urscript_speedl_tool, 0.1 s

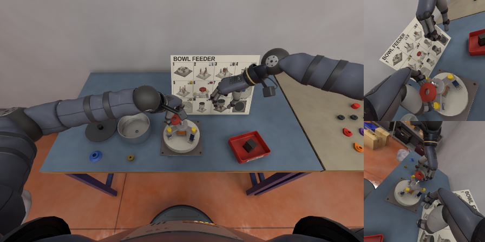R 163 461 400, -1 100 0, -99 -1 17, 31, tips 15 24 125, 23 70 125, 7 70 125, -10 40 66, -21 39 59. L -31 500 368, -1 100 0, -49 -1 -87, 47, tips 15 -15 124, 24 -77 125, 6 -77 125, -10 -43 56, -22 -42 50. Base. Head 0 55. Camera 679, 0 82 57, 100 0 0

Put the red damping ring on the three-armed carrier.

speedl(in_tool([0.000, 0.000, 0.000, 0.00, 0.00, 0.00]), a=5) # right
rq_move(174) # right
set_thumb([0.000, 0.000, 0.000]) # right
set_index([0.000, 0.000, 0.000]) # right
set_middle([0.000, 0.000, 0.000]) # right
set_ring([0.000, 0.000, 0.000]) # right
set_little([0.000, 0.000, 0.000]) # right
speedl(in_tool([0.058, -0.069, -0.003, 0.00, 0.00, 0.00]), a=5) # left
rq_move(171) # left
set_thumb([0.000, 0.000, 0.000]) # left
set_index([0.000, 0.000, 0.000]) # left
set_middle([0.000, 0.000, 0.000]) # left
set_ring([0.000, 0.000, 0.000]) # left
set_little([0.000, 0.000, 0.000]) # left
set_base([0.000, 0.000, 0.00])
set_head([0.00, 0.00])
